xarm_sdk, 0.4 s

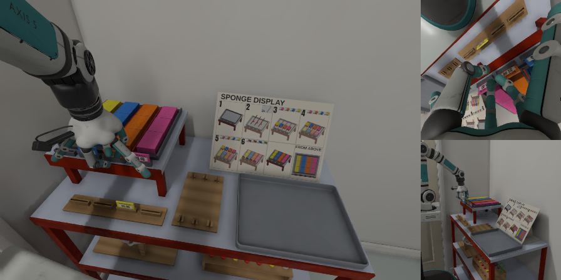R 392 181 226, 14 6 -99, 98 14 15, 18, tips 0 -17 146, 113 -36 129, 10 14 147, -10 14 147, -112 -36 129. Base. Camera 99 -156 596, 76 20 -62, 29 -96 5
arm.set_servo_cartesian([392.1, 181.4, 226.2, 171.6, -2.3, 98.5])
arm.set_gripper_position(98)
arm.move_thumb(0.0, -17.1, 146.2)
arm.move_index(113.0, -36.4, 129.1)
arm.move_middle(10.2, 13.9, 146.5)
arm.move_ring(-9.9, 13.8, 146.6)
arm.move_little(-112.3, -36.3, 129.5)
base.move(0.0, 0.0, 0.0)

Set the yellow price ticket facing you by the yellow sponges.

arm.set_servo_cartesian([375.8, 164.7, 166.7, 171.2, -2.4, 98.6])
arm.move_thumb(0.0, -17.0, 146.2)
arm.move_index(112.2, -36.9, 129.2)
arm.move_middle(10.7, 13.4, 146.4)
arm.move_ring(-9.9, 13.9, 146.6)
arm.move_little(-112.0, -36.2, 130.0)
base.move(0.1, 0.1, 0.0)
